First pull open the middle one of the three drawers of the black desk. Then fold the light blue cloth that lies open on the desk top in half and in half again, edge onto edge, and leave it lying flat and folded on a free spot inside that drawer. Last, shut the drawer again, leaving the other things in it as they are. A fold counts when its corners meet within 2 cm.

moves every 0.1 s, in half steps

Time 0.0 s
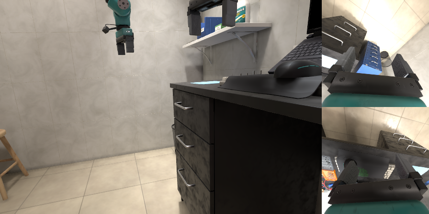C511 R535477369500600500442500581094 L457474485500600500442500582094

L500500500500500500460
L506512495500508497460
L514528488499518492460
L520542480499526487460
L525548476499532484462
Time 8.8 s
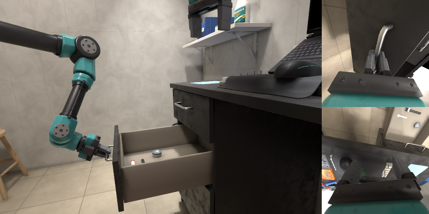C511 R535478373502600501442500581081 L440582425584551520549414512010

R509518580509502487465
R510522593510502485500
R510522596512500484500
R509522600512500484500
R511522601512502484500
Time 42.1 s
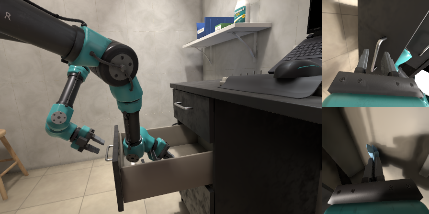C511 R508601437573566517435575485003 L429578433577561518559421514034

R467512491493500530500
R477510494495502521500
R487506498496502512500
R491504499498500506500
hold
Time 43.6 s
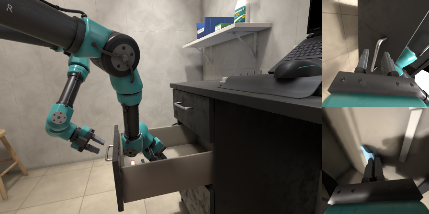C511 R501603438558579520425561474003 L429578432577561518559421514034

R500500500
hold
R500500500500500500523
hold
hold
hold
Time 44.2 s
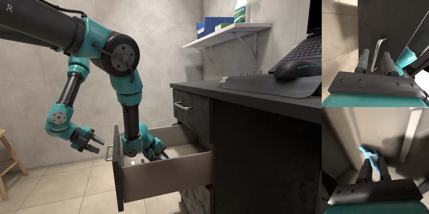C511 R501603438558579520425561474025 L429578433577561518559421514034

hold
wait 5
R498498499
R488484496498500506500
R480468493495500514500
R480450490494500515500
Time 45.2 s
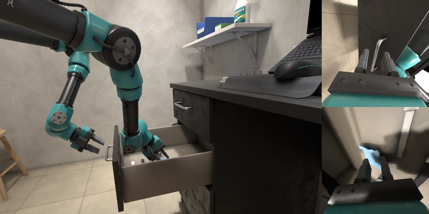C511 R499599437554582519423557473026 L429578433577561518559421514034

R480440490495502514500
R485422490496504509500
R489408487497504508500 L502502501501500498500
R493400485498504506500 L512506501502500494500
R494400481499504504500 L523512502501500491500
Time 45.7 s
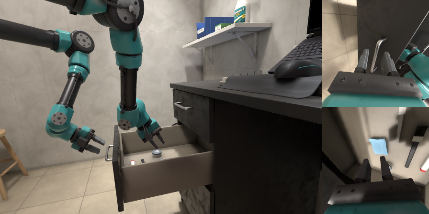C511 R495578434547587515417550474026 L431578433579559519557419513034

R494402474498504503500 L528516503503500490500
R494402464499506502500 L529516504503500490500
R493410451 L525512503503500490500
R493414441500504497500 L520510502501500491466
R495424432500506497500 L513506502
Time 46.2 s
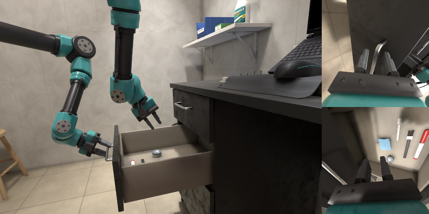C511 R493552423547587513416549477026 L438582434584551520550414512034

R495430428501506496500 L504502501501500498500
R497436429501504496500
R497444439501504496500
R498460454
R498474469500502497500
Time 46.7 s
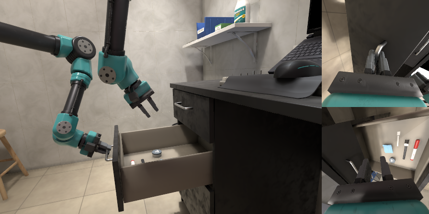C511 R491537407551585513417552480026 L438583434584550520549414512010

R500486483
hold
hold
hold
L510500503
L525500506
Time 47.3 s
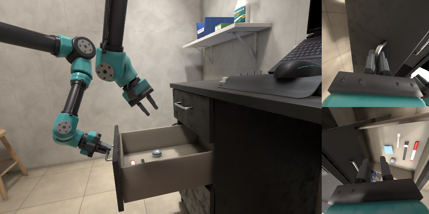C511 R491535404552585512418553481026 L439583434584550520549414512010

L543500511
L560500516
L575500519
L582500519
L584500521
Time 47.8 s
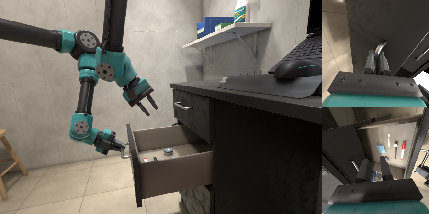C511 R491535404552585512418553481026 L456583438584551520549414512010

L584502521
L584502521
L584502521
L584502521
L584502521
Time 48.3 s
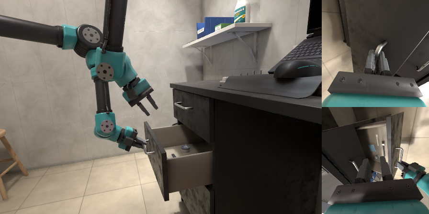C511 R491534404552585512418553481026 L479583444584550520549414512010

L584502521
L581502521
L581502521
L581502521
L575502519
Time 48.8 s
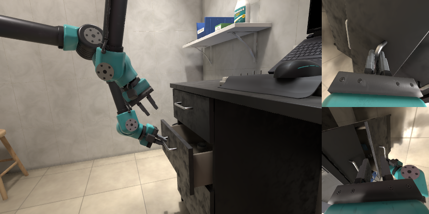C511 R491534404552585512418553481026 L500583449584550520549414512010

L567502516
L552502513
L540502509
L529502508
L521502505
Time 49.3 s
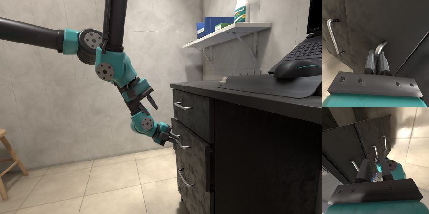C511 R491535404552585512418553481026 L516583453584550520549414512010

L515502503
L510502503
L508502503
L506502502
hold
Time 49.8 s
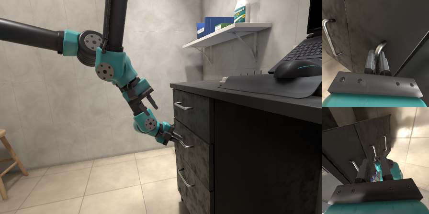C511 R491535404552585512418553481026 L519583453584550520549413512010

L504502501
hold
hold
L502502501
L504502501
hold
L504502501
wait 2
L503502502502500501526
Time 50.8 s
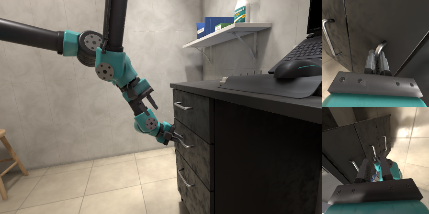C511 R491535404552585512418553481026 L520583453584550520549414512010

L502502501
L500502500
L496500499
L484494496
L469488492
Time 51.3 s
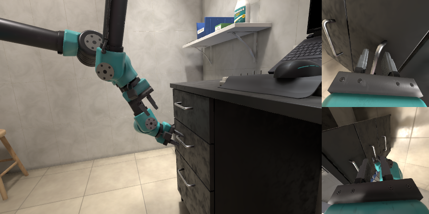C511 R491535404552585512418553481026 L519583453584550520549414511036

L451482489
L436480486
L433478484
L440480484
L454484489
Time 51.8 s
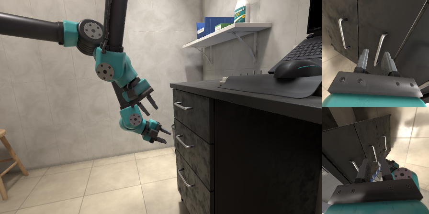C511 R491535404552585512418553481026 L502577449584551520549414511036

L469490492
L485496497
L496498499
hold
hold
